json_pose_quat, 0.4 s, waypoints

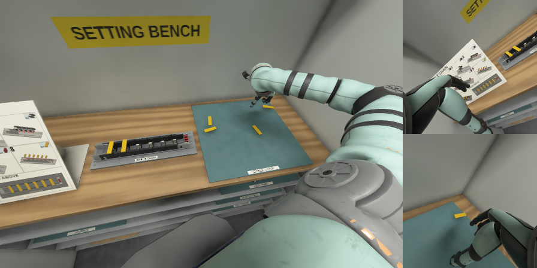R 437 -545 104, 19 -1 -98, -13 -99 -1, 47, tips 13 -1 105, 13 80 105, 6 36 62. L 323 340 265, -1 0 -100, -100 -1 1, 81, tips 13 10 103, 18 -89 104, 3 -90 105. Base. Head -29 47. Camera 106 -39 541, 53 -33 -78, -48 -87 4
{"right": {"position": [0.437, -0.545, 0.104], "rotation": [0.001, 0.994, -0.063, 0.095], "gripper": 0.047, "thumb": [0.013, -0.001, 0.105], "index": [0.013, 0.080, 0.105], "middle": [0.006, 0.036, 0.062]}, "left": {"position": [0.323, 0.340, 0.265], "rotation": [0.001, 0.711, -0.704, -0.003], "gripper": 0.081, "thumb": [0.013, 0.010, 0.103], "index": [0.018, -0.089, 0.104], "middle": [0.003, -0.090, 0.105]}, "base": [0.000, 0.000, 0.000], "head": [-0.506, 0.821]}

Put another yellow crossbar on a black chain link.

{"right": {"position": [0.450, -0.650, 0.091], "rotation": [0.035, 0.954, -0.274, 0.120], "index": [0.013, 0.081, 0.105]}, "left": {"position": [0.323, 0.339, 0.265]}}
